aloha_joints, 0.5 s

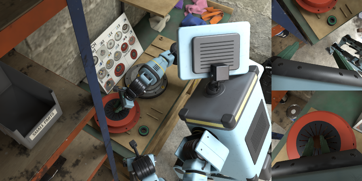R joints 130 -8 -90 77 -108 64 -136, 549 210 89, 40 41 -82, 71 -70 0, 21. L joints 149 115 -79 138 118 -93 -16, 289 399 154, 33 -35 -88, -72 -70 0, 110. Torso joints 305. Base. Camera 89 724 1237, 31 -48 -82, -84 -55 0
[2.601, 2.008, -1.387, 2.415, 2.065, -1.617, -0.276, 1.00, 2.262, -0.131, -1.569, 1.344, -1.884, 1.119, -2.366, 0.19, 0.305, 0.000, 0.000, 0.000]

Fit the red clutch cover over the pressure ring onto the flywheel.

[2.602, 2.009, -1.385, 2.418, 2.066, -1.617, -0.274, 1.00, 2.323, -0.088, -1.511, 1.380, -1.829, 1.167, -2.386, 0.29, 0.305, 0.000, 0.000, 0.000]
